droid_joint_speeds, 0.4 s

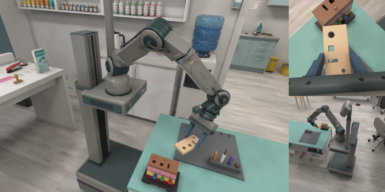R joints 35 51 34 94 -55 69 -30, 544 -202 149, -26 -37 -89, -81 58 -1, 56. Torso joints 583. Base. Camera 515 -763 666, -30 81 -50, 93 37 5

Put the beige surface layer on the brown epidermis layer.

[0.15, 0.03, -0.03, -0.14, 0.27, 0.15, 0.31, 0.58, 0.000, 0.000, 0.000, 0.000]
